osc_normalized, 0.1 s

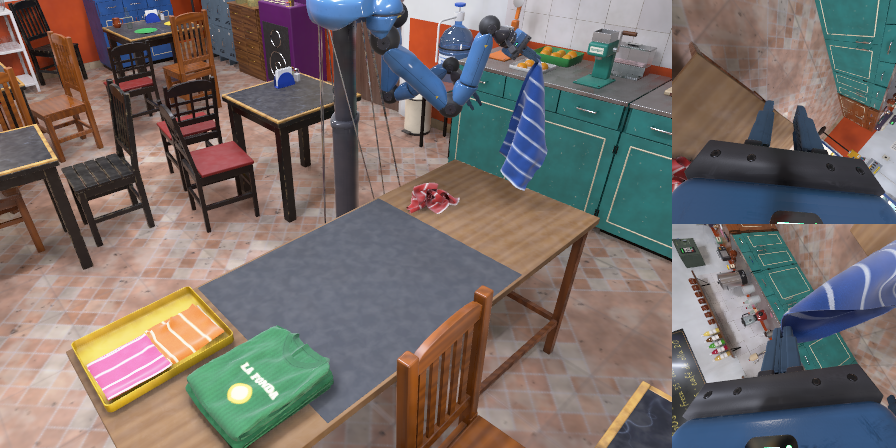R 642 -172 1415, 83 18 -53, -52 -11 -85, 2. L 474 170 1096, 59 0 -81, 81 0 59, 30. Base. Camera 283 -2191 1981, -17 81 -56, 98 19 -3

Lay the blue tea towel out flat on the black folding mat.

[0.000, 0.000, 0.000, 0.000, 0.000, 0.000, 1.00, 0.000, 0.000, 0.000, 0.000, 0.000, 0.000, 0.37, -0.007, -0.011, -0.017]
